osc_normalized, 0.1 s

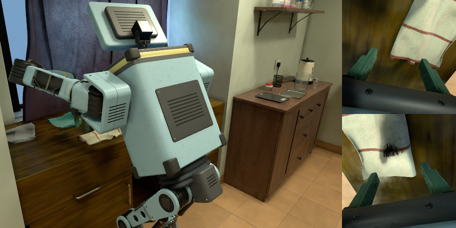R 437 -97 818, 0 0 -100, 100 -2 0, 76. L 467 124 825, -1 0 -100, -99 -10 1, 76. Base. Camera -731 745 1399, 63 -69 -36, -73 -69 4

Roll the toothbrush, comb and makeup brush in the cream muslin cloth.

[0.001, -0.025, -0.033, 0.000, 0.000, 0.000, -0.37, -0.036, -0.007, -0.053, -0.004, 0.001, -0.086, -0.38, 0.000, 0.000, 0.000]
